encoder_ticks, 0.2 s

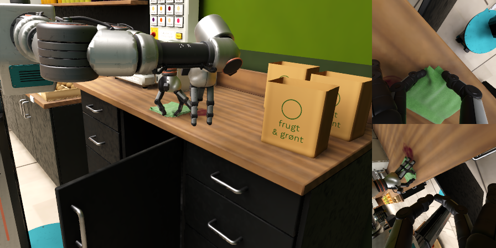R joints 80 91 -83 93 -53 78 -79, 458 -464 1038, 15 60 -79, -20 -76 -62, 0, tips 0 -9 145, 23 102 130, 0 7 147, -23 102 130. L joints 85 -14 -96 54 -89 80 -151, 517 -188 899, 0 -6 -100, -78 62 -4, 31, tips 0 25 145, 23 -102 129, 0 -24 147, -23 -101 131. Torso joints 681. Base. Camera 6 -1209 1264, 47 82 -34, 87 -49 2
2959,3087,1104,3107,1450,2936,1152,0,0,-9,145,23,102,130,0,7,147,-23,102,130,3018,1894,960,2659,1031,2962,329,31,0,25,145,23,-102,129,0,-24,147,-23,-101,131,681,0,0,2048

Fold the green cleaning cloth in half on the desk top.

2959,3085,1104,3105,1450,2937,1151,0,0,-6,143,23,100,131,0,-1,143,-23,101,131,3016,1894,959,2658,1028,2958,330,19,0,19,143,23,-99,132,0,-13,144,-23,-101,131,680,0,0,2048
